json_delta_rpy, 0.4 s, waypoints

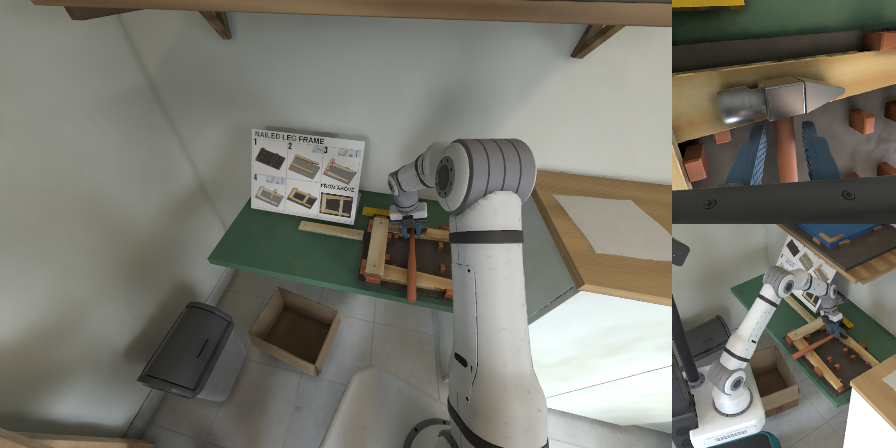R 600 228 868, 9 -31 -95, 27 -91 32, 31. Base. Head 29 47. Camera -6 189 1508, 60 33 -73, 49 -87 0

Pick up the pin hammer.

{"arm": {"position": {"x": -0.5, "y": -2.0, "z": -1.0}, "rotation": {"roll": 14.9, "pitch": 4.6, "yaw": 0.6}}, "head": {"pan": 0.1, "tilt": 0.0}}
